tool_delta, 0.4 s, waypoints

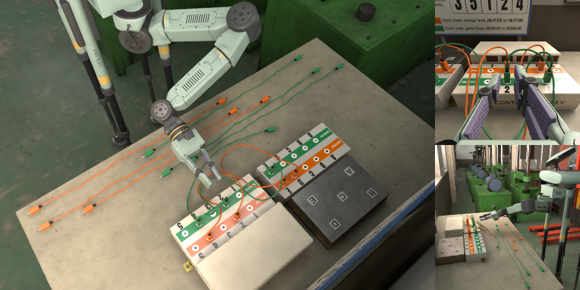R -8 892 426, 58 22 -78, -80 0 -60, 21. Base. Camera 1009, 1 86 52, 100 -1 0

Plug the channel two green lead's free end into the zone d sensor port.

R516485489488508493500
